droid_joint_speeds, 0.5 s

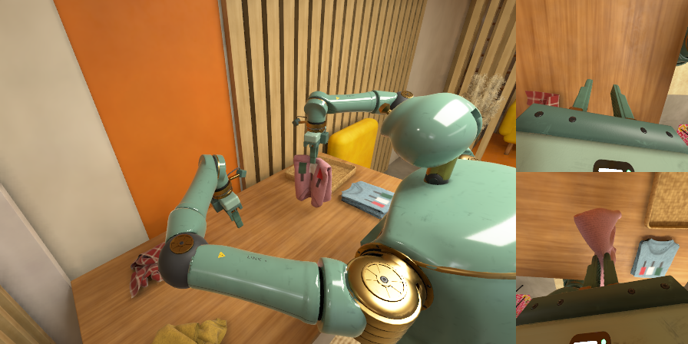R joints 131 36 -104 93 -104 112 1, 530 -180 1047, 1 0 -100, 31 -95 1, 8. L joints 109 41 -90 88 -108 108 -86, 551 190 962, -9 -21 -97, -98 17 5, 34. Torso joints 230. Base. Camera 37 504 1477, 67 -55 -50, -66 -75 -6

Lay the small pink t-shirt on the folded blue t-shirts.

[0.03, 0.27, -0.04, 0.05, -0.07, 0.07, 0.46, 0.96, 0.00, 0.00, 0.00, 0.00, 0.00, 0.00, 0.00, 0.69, 0.000, 0.000, 0.000, 0.000]
